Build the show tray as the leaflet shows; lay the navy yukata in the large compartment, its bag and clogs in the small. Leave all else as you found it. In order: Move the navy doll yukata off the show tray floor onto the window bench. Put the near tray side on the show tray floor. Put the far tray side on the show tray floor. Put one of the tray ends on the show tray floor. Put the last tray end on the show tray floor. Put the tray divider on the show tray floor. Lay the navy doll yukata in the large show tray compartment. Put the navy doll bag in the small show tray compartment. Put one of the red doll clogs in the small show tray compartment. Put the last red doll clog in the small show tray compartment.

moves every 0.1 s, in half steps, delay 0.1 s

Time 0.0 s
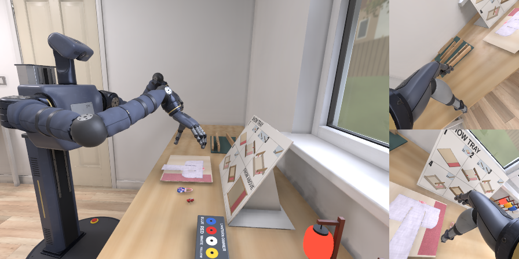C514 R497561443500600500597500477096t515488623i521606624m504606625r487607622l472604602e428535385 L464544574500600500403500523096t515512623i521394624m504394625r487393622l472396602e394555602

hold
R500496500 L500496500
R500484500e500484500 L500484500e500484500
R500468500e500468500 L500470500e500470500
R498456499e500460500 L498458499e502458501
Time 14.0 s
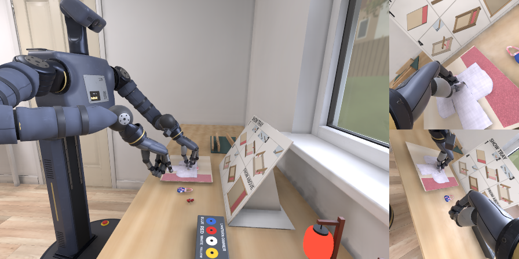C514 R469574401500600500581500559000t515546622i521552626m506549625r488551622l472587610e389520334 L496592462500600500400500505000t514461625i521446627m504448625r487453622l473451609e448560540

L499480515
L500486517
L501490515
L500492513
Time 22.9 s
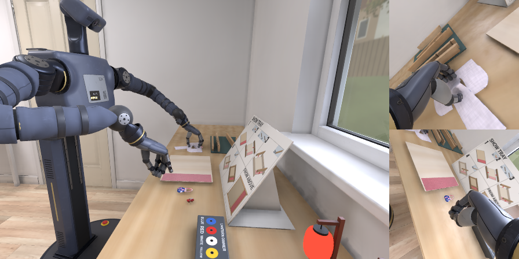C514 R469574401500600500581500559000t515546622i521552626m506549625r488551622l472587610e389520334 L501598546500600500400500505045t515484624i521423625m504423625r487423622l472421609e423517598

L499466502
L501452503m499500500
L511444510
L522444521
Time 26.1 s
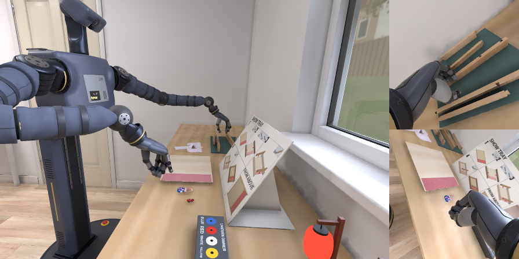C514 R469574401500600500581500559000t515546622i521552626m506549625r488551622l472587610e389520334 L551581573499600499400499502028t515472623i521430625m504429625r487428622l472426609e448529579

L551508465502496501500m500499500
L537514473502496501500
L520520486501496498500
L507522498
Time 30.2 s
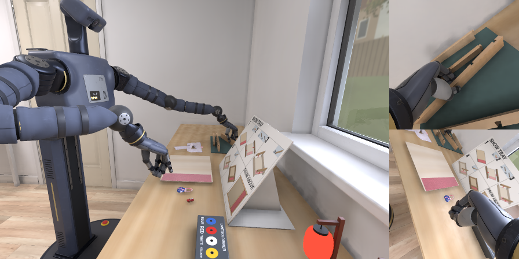C514 R469574401500600500581500559000t515546622i521552626m506549625r488551622l472587610e389520334 L563594565500600500400500497005t519464624i523442626m504445624r488447621l473448609e461532561

hold
hold
Lt500468484i502523489r500503499
hold
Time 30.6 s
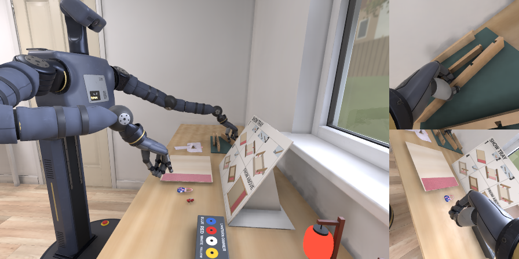C514 R469574401500600500581500559000t515546622i521552626m506549625r488551622l472587610e389520334 L563594565500600500400500497005t517463623i517442626m504444625r488447621l473448609e461532561

hold
hold
hold
Lt499468485i499523490
hold
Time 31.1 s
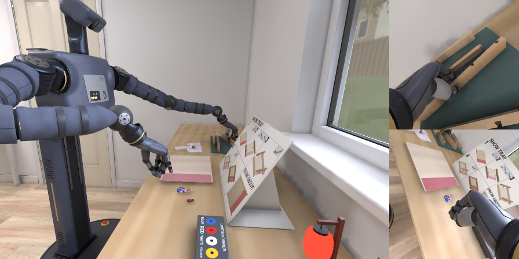C514 R469574401500600500581500559000t515546622i521552626m506549625r488551622l472587610e389520334 L563594565500600500400500497005t517463623i520442626m504444625r487447621l473448609e461532561

hold
R504500506500498500500 L500490500t498467484i497521490
R512500515500496500500 L499478502
R520502526500494500500 L499462502
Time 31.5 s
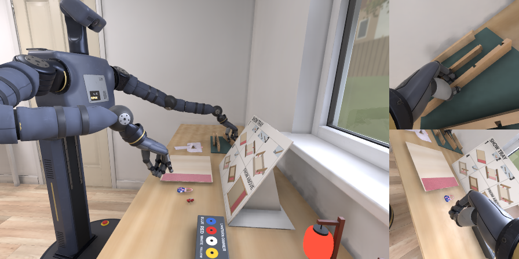C514 R469574402500600500580500560000t515546622i521552626m506549625r488551622l472587610e390520335 L563593565500600500400500497006t517465624i524444626m504445625r487446622l473448609e461532561

R526502535500490500500 L497450497t499465483i493517493m500507497l501501499
R531502543500488500500 L488440493500502500500e482482538
R536502547500486500500 L473438492500504500500t501464482i494517492l502502499
R537502552500486500500 L454460486498504499500t502466483i497521490m501508496r501504498
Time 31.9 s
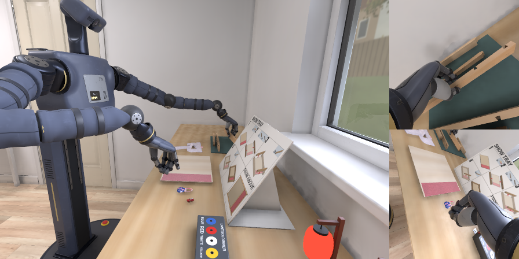C514 R475574409500600500576500565000t515546622i521552626m506549625r488551622l472587610e399523338 L562583564500600500400500498006t514465624i522444626m503445625r487446622l473447609e458530567

R537504552500486500500 L437484479498506499500
R537504550501486498500 L430498477501508498500
R537502550501486498500 L427500478501508498500
R537502550500486500500 L425500477498508499500
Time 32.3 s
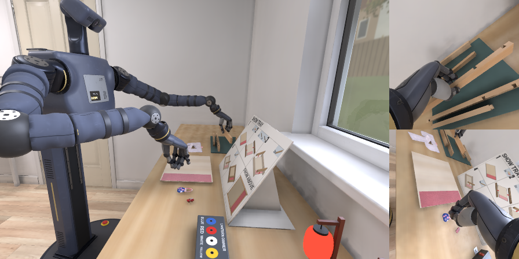C514 R483575420500600500568500573000t515546622i521552626m506549625r488551622l472587610e411527346 L550578560502600501400502502006t514465624i524444626m504445625r488446622l473447609e447529580

R539502550500486500500 L425500477498508499500
R539502552501486498500 L428500476498508499500
R537504552501486498500e548500545 L428502476498508499500
R534508553498486499500 L427502478498506499500
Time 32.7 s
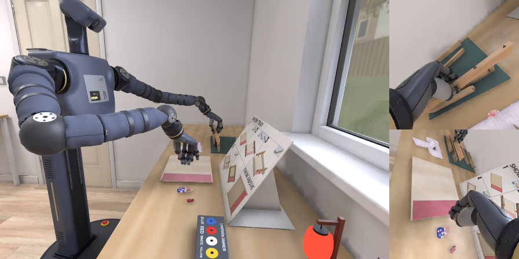C514 R491576432500600500560500580000t515546622i521552626m506549625r488551622l472587610e422529355 L534578555503600501400503508006t514465624i524444626m504445625r488446622l474447609e435524590

R533514557500486500500 L429502479500506500500
R530520558501488498500 L429500479500508500500
R528520557501490498500 L431500479499508497500t503466483i496521489l500501500
R526520558500490500500 L431500479499508497500
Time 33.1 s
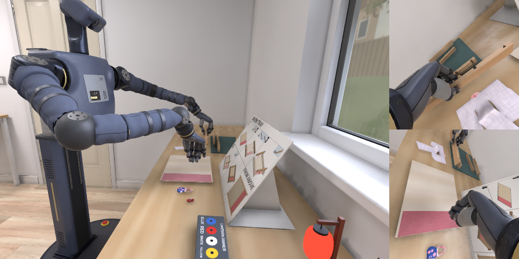C514 R499579444500600500551500586000t515546622i521552626m506549625r488551622l472587610e432530367 L518578551504600500401504513006t514465624i524444626m504445625r488446622l474447609e426514597

R524522558500488500500 L429500479500508500500
R524524558501488498500 L429498479500506500500
R525526556501490498500 L430496477500506500500
R519530543501492498500 L432500469500506500500
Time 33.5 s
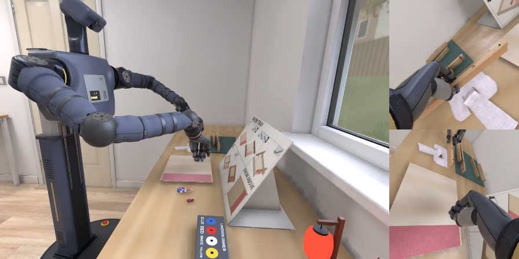C514 R505584457500600500543500590000t515546622i521552626m506549625r488551622l472587610e439533380 L503578546506600500402506518006t514464624i520443625m504445625r488447621l473448609e421500601

R509536527 L438506459500506500500
R504532512500498500500 L447508447
R503522503 L456510439
R501512498 L462512435
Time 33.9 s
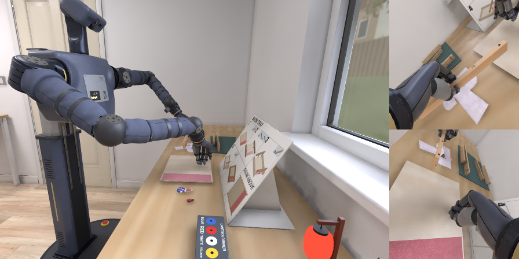C514 R507591464500600500539500592000t515546622i521552626m506549625r488551622l472587610e441535389 L489579537507600500403506522006t514464624i519443625m504445625r488447621l473448609e420496601

L462512433
L462510433
L462508433
L463508431e513584475
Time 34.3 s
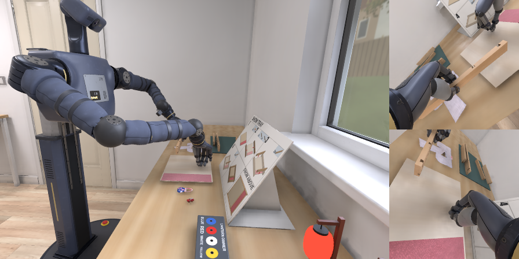C514 R508592463500600500539500592000t515546622i521552626m506549625r488551622l472587610e441536389 L481582523506600500403506522006t514464624i519443625m504445625r488447621l473448609e422511599

L463510431
L463510431
L463510431
L470508430t504467484r500502499l500501500
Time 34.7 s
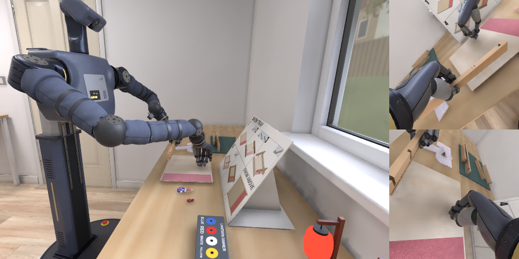C514 R508592463500600500539500592000t515546622i521552626m506549625r488551622l472587610e441536389 L473584508506600500403506522006t514464624i519443625m504445625r488447621l473448609e424531592

L475510429
L482514427e519578430
L487516425
L491514424
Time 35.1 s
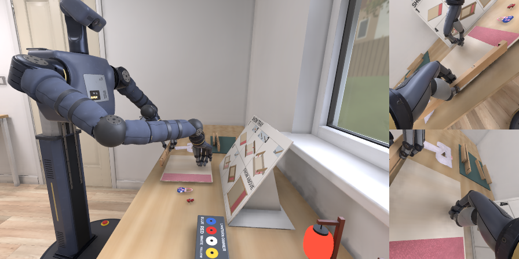C514 R507592463500600500539500592000t515546622i521552626m506549625r488551622l472587610e441536389 L467586492506600500403506522006t514464624i519443625m504445625r487446621l473448609e427550578

L492512427
L492510435
L492510446
L495506460
